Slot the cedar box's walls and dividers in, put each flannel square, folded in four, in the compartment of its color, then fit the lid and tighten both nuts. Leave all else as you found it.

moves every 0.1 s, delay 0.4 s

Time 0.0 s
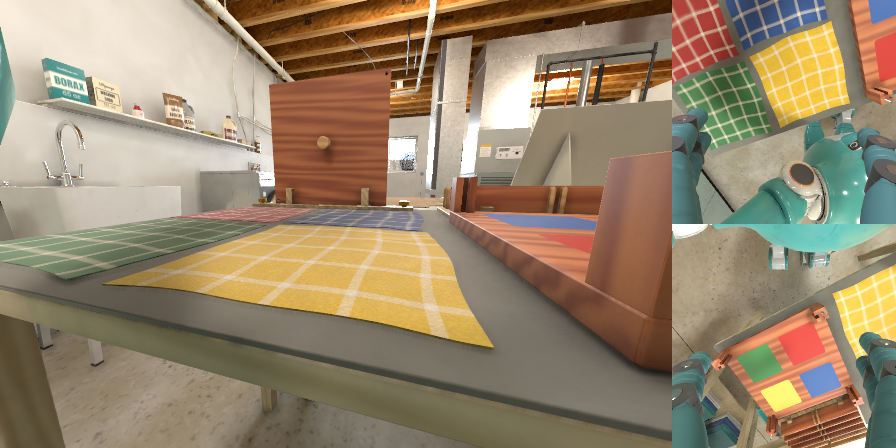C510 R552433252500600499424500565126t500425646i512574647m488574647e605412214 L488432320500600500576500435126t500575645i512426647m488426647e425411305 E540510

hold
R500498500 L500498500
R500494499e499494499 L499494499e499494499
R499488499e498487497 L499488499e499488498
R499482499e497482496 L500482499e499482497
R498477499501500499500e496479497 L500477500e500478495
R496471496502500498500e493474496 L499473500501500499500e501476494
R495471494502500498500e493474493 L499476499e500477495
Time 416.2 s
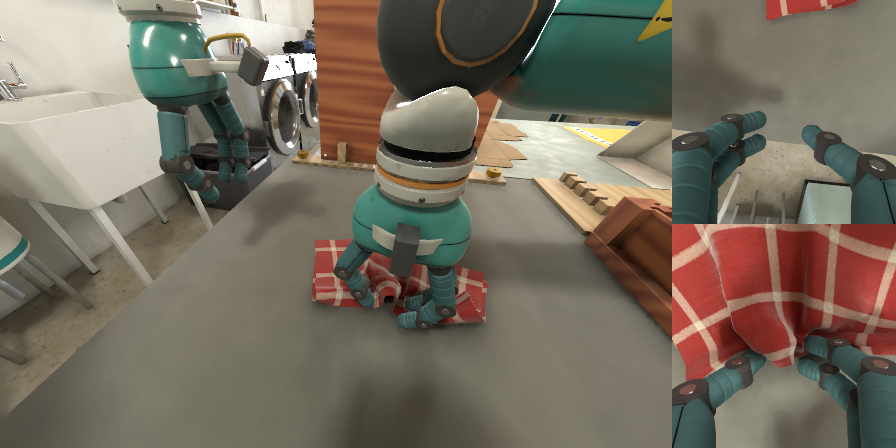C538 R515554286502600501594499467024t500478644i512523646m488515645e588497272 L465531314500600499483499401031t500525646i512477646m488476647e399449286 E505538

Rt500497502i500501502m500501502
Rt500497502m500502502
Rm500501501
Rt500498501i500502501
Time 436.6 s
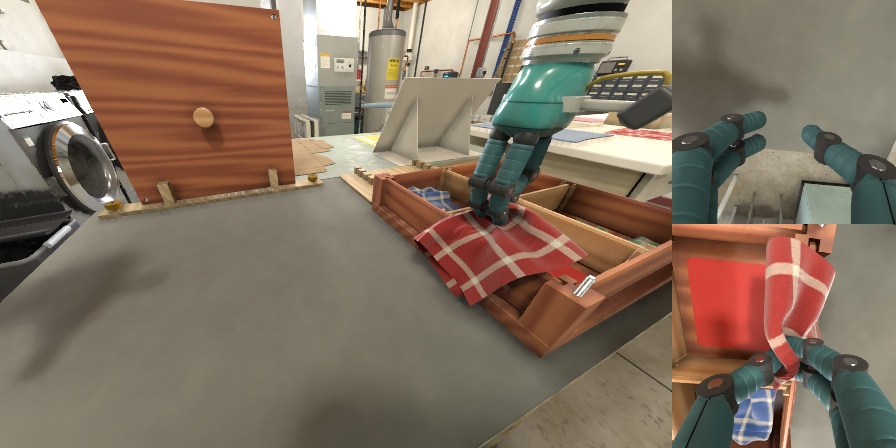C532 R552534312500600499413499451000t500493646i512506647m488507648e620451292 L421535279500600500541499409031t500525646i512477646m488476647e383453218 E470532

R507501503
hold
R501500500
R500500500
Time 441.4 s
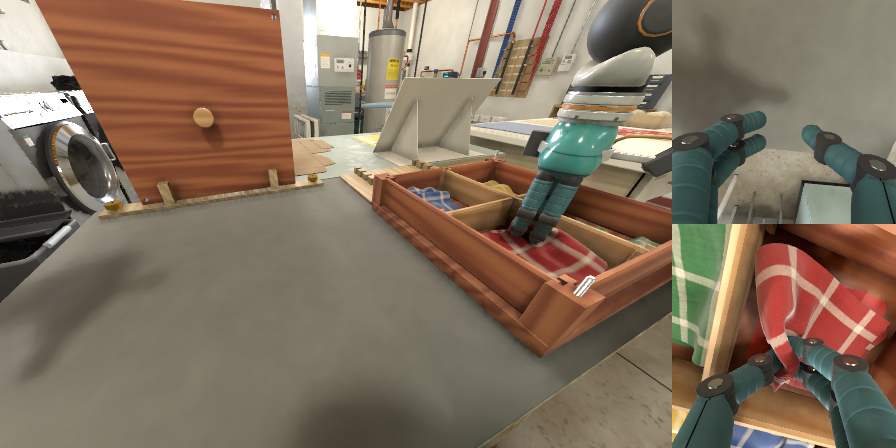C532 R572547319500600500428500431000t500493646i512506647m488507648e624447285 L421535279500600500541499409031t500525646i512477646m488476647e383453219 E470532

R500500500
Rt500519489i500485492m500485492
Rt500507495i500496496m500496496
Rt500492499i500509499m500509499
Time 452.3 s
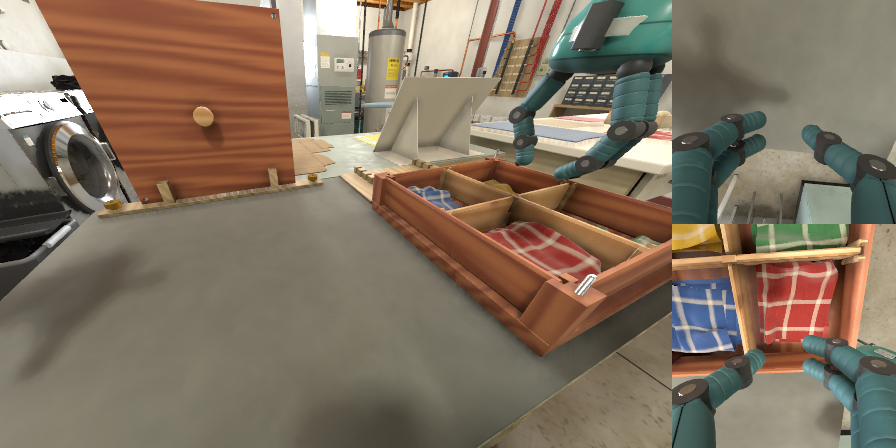C532 R561520317494600500535502406033t500475645i512524646m488524647e625438279 L421534279500600500541500409031t500525646i512477646m488476647e383453219 E470532

R445499509497505523500
R440495511497506525500e489518521
R436491512496507526500e485519523
R433487513495509527500e483522524
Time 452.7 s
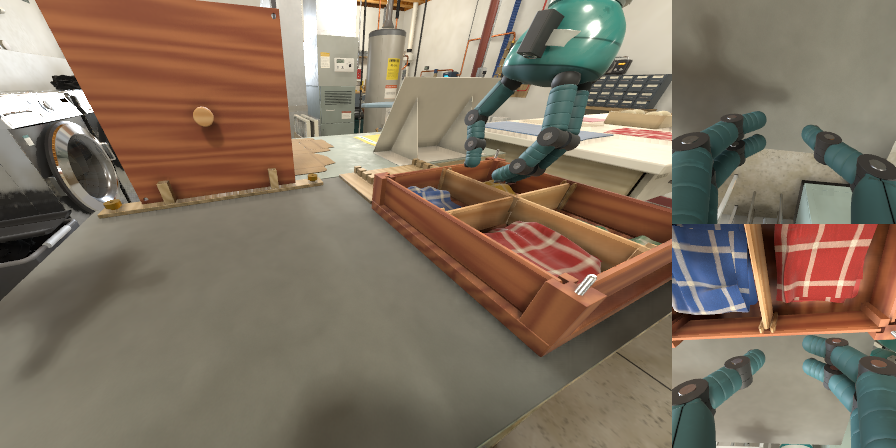C532 R543522320471596499530508405033t500475645i512524646m488524647e622445287 L421535279500600500541499409031t500525646i512477646m488476647e383453219 E470532

R433486514493510528500e480526525
R434479517492512529500e478525523
R436476519491514529500e475525522
R439477520490515529500e471527522
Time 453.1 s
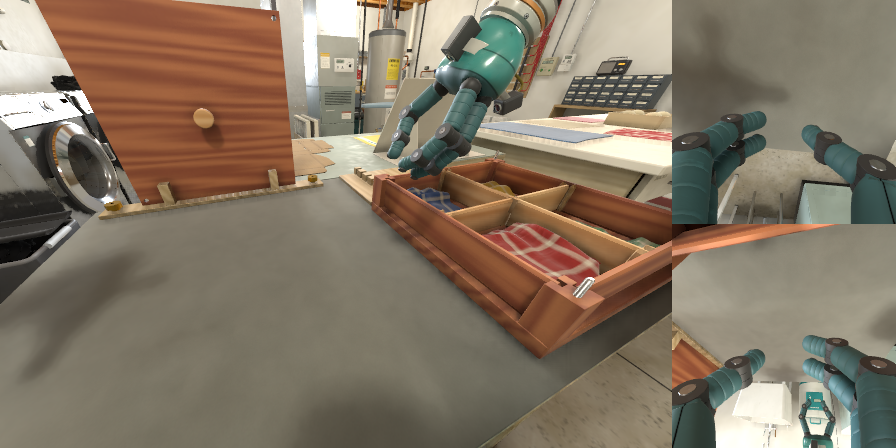C532 R516519326438579499517512402033t500474645i512524646m488524647e616455297 L421535279500600500541500409031t500525646i512477646m488476647e383454219 E470532

R443478522489516528500e469528521
R447478524488517527500e466528519
R454480525488518525500e464526516
R459483525487519524500e462525513
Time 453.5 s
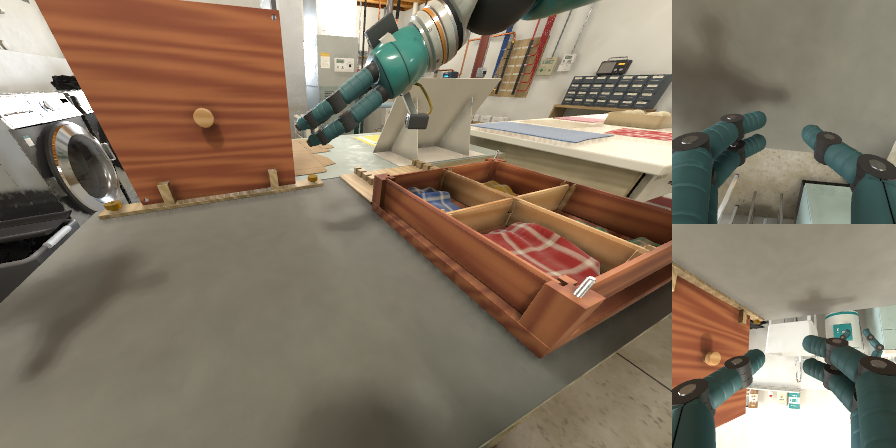C532 R487509334411546505495502400033t500474645i512524646m488524647e605466308 L421535279500600500541500409031t500525646i512477646m488476647e384453218 E470532

R463491524486519522500e460525511
R468495522486520520500e459524509
R472500520486520518500e458522506
R477505517487520515500e459520503
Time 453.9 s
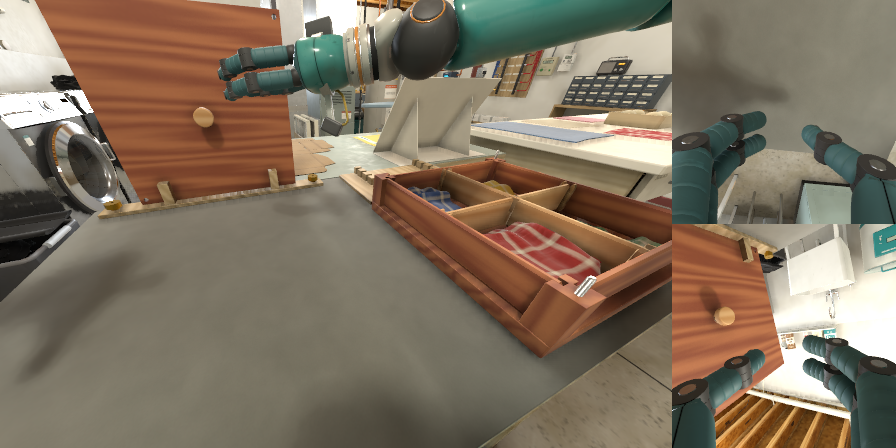C532 R465499345404511524474478406033t500474645i512524646m488524647e590478315 L421535279500600500541500409031t500525646i512477646m488476647e384453218 E470532

R481508513487520514500e459518500
R484513509487519512500e460517498
R486514505489518510500e461515496
R490516501490517507500e464514495
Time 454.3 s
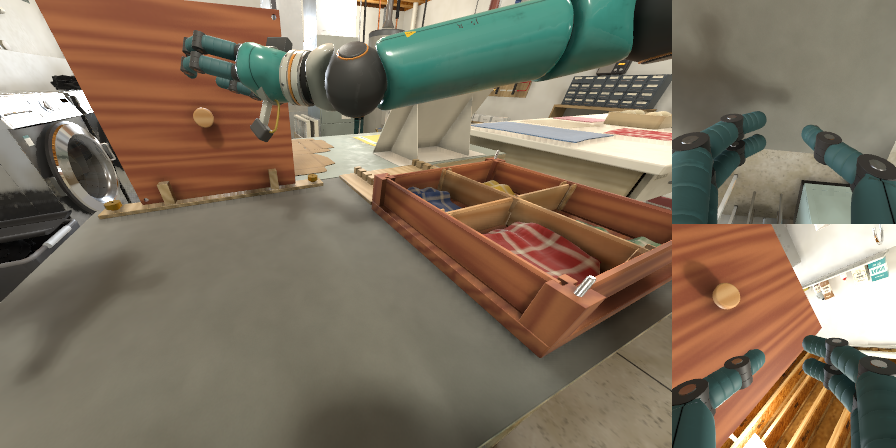C532 R451497355414492551459450423033t500474645i512524646m488524647e572487318 L421535279500600500541499409031t500525646i512477646m488476647e384453218 E470532

R493516497490516506500e467512493
R494516494491515505500e469510492
R496514493493514504500e472508492
R497515492494512503500e475508492
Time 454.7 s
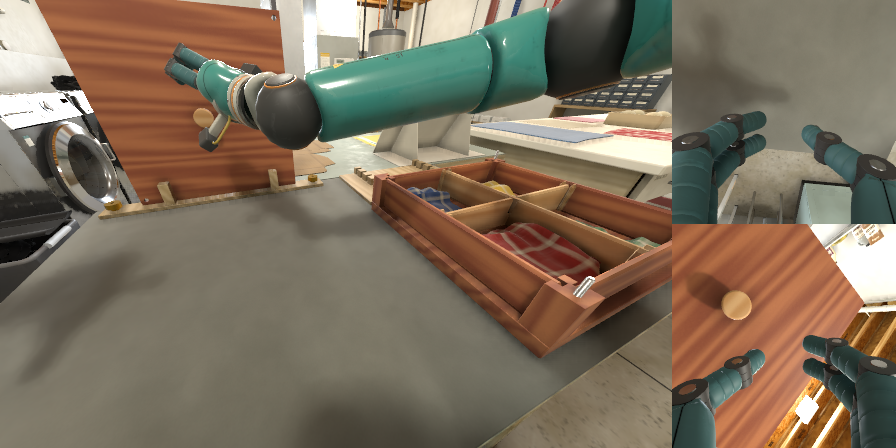C532 R445503359433490574451431446033t500474645i512524646m488524647e555494317 L421535279500600500541499409031t500525646i512477646m488476647e384453219 E470532

R498512491495510503500e479506493
R499509492496509502500e483504493
R500508493497507501500e486503494
R500505494497505501500
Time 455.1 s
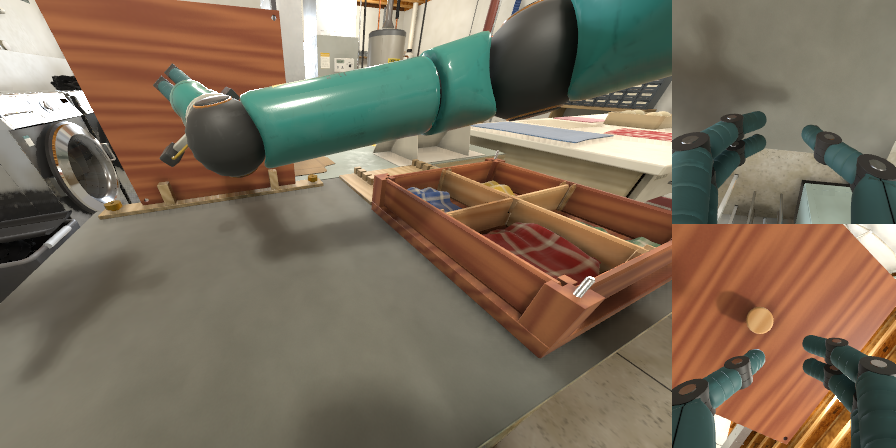C532 R444510357451496587447422467033t500474645i512524646m488524647e543498314 L421535279500600499541499409031t500525646i512477646m488476647e383453219 E470532

R500504496498503500500
hold
hold
hold
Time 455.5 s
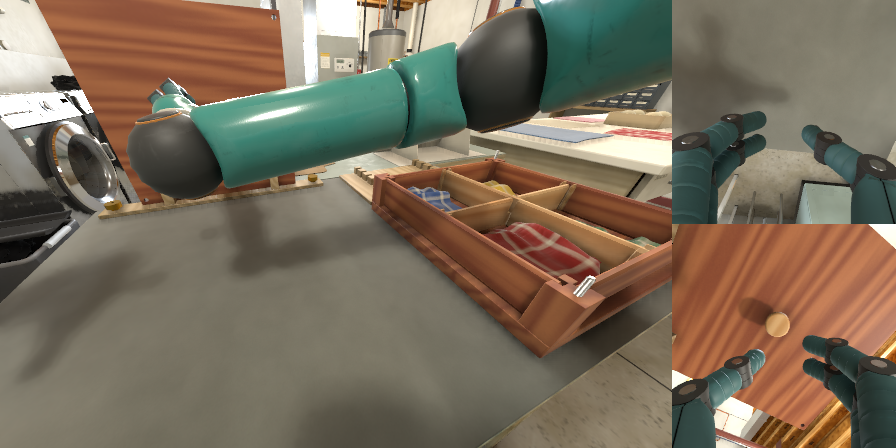C532 R443514354462499593446419478033t500474645i512524646m488524647e537500311 L421535279500600500541500409031t500525646i512477646m488476647e384453218 E470532

R497501509t500491500i500509500m500509500
R493501518t500488500i500512500m500512500
R491501521501500501500m500510500
R492501520
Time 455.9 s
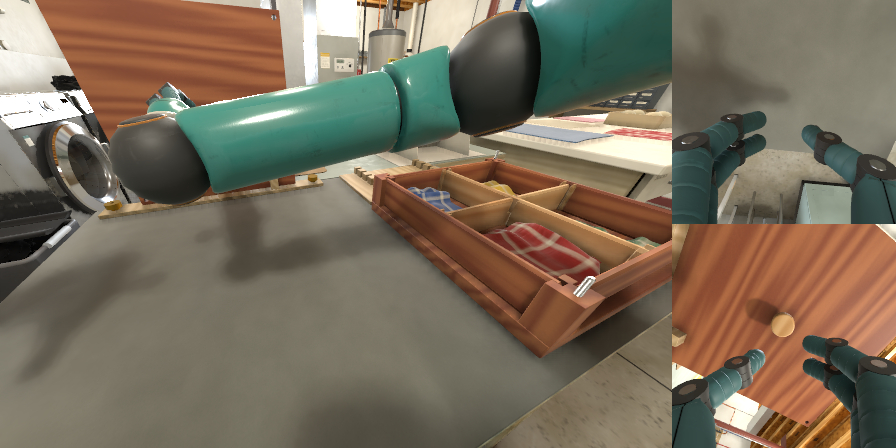C532 R443515353464500593446418479033t500474645i512524646m488524647e536500311 L421535279500600500541499409031t500525646i512477646m488476647e384453218 E470532

R492501520e492494499
R492500519e491493499
R495500512
R499501504500500500500
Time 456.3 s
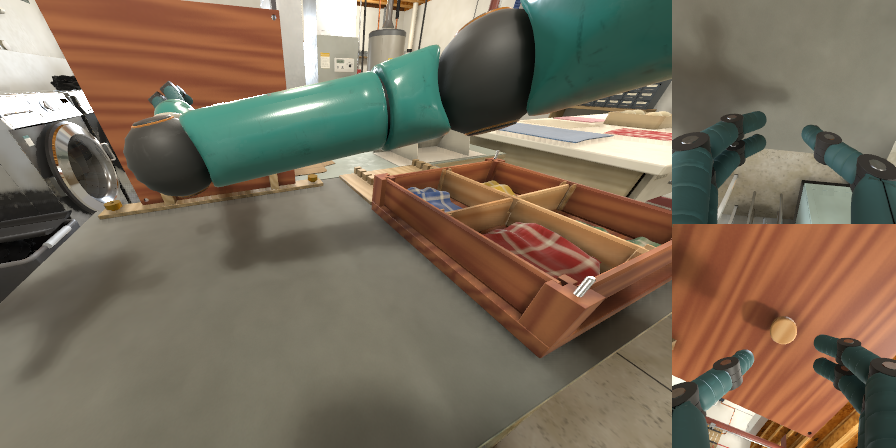C532 R440516362464499593447418479055t500463645i512535646m488535647e534500310 L421535279500600500541499409031t500525646i512477646m488476647e383453218 E470532

hold
hold
hold
R499500502
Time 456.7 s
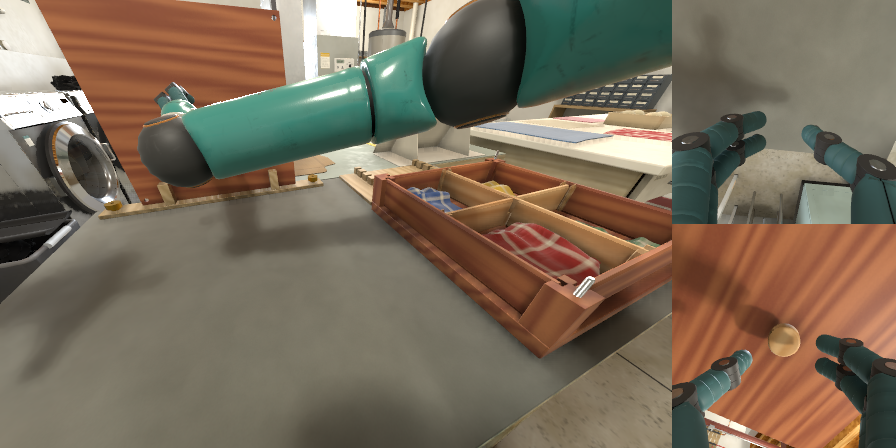C532 R438516367464499593447418479056t500463645i512536646m488536647e531498310 L421535279500600499541499409031t500525646i512477646m488476647e384453218 E470532

R498500504
R498500505
R498500505
R497500505
R497500505
R498500504
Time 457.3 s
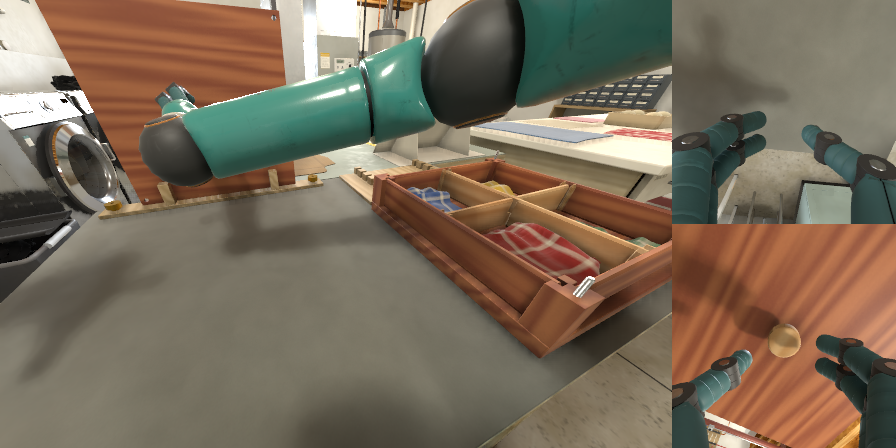C532 R438516368464499593447418479056t500463645i512536646m488536647e530498310 L421535279500600500541499409031t500525646i512477646m488476647e384453218 E470532

R498500505
R497500505
R498500505
R498499505
